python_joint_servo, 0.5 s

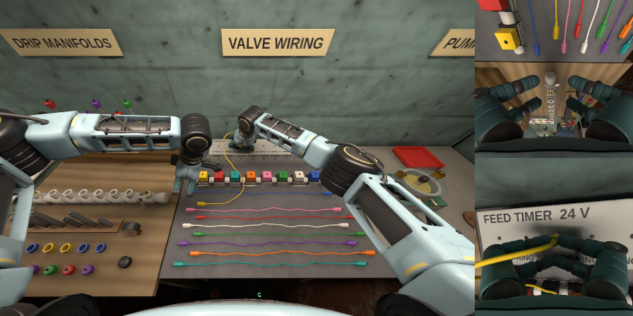R joints 74 7 -80 54 63 -67 141, 646 -14 82, 35 14 -93, -3 -99 -16, 4, tips 19 -9 105, 19 11 107, -19 4 111, -19 -4 111. L joints 101 36 -105 114 89 -98 76, 407 167 154, 1 34 -94, -100 0 -1, 35, tips 19 25 110, 19 -26 110, -19 -26 110, -19 25 110. Torso joints 694. Base. Head 0 49. Camera 130 1 591, 66 0 -75, 0 -100 0
right.servo_j([1.290, 0.129, -1.391, 0.943, 1.095, -1.165, 2.468])
right.gripper.move(0.004)
right.move_thumb(0.019, -0.009, 0.105)
right.move_index(0.019, 0.011, 0.107)
right.move_middle(-0.019, 0.004, 0.111)
right.move_ring(-0.019, -0.004, 0.111)
left.servo_j([1.754, 0.630, -1.827, 1.986, 1.558, -1.712, 1.331])
left.gripper.move(0.035)
left.move_thumb(0.019, 0.025, 0.110)
left.move_index(0.019, -0.026, 0.110)
left.move_middle(-0.019, -0.026, 0.110)
left.move_ring(-0.019, 0.025, 0.110)
torso.move(0.694)
base.move(0.000, 0.000, 0.000)
head.move(-0.001, 0.850)

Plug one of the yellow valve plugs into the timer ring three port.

right.servo_j([1.286, 0.124, -1.386, 0.928, 1.098, -1.167, 2.457])
right.gripper.move(0.000)
right.move_thumb(0.019, 0.005, 0.094)
right.move_index(0.019, -0.012, 0.082)
right.move_middle(-0.019, -0.022, 0.077)
right.move_ring(-0.019, 0.022, 0.077)
left.servo_j([1.754, 0.626, -1.826, 1.981, 1.560, -1.713, 1.329])
left.move_middle(-0.019, -0.025, 0.109)
left.move_ring(-0.019, 0.025, 0.109)
